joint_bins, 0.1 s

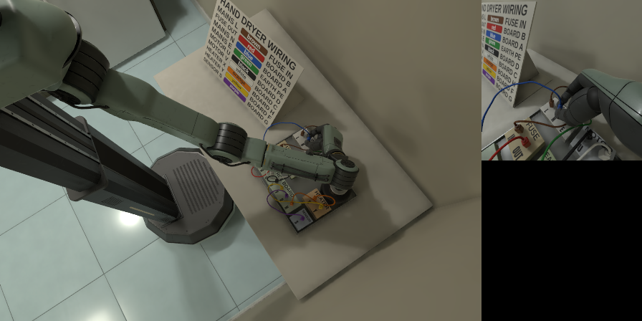R joints 40 43 43 45 -103 -61, 592 -232 954, -31 43 -85, 82 58 0, 0, tips 18 45 148, 23 68 150, 8 54 76, -13 52 67. Torso joints 750. Base. Camera 280 -512 2045, 5 28 -96, 90 -43 -8

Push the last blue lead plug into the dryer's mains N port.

128 128 128 128 128 128 1 128 128 128 128 128 128 128 128 128 128 128 128 128 128 128 128
